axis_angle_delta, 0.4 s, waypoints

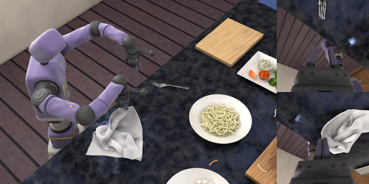R 387 -113 124, 6 1 -100, 13 -99 0, 2. L 448 136 123, 17 -5 -98, -26 -96 0, 30. Camera 503 -1168 1440, -3 66 -75, 100 -3 -6

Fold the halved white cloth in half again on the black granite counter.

right position: 2.7 -3.5 2.6; rotation: 0.00 -0.31 0.95 6.5; gripper: 0.0
left position: 0.1 -0.1 0.0; rotation: 0.81 0.54 -0.22 0.3
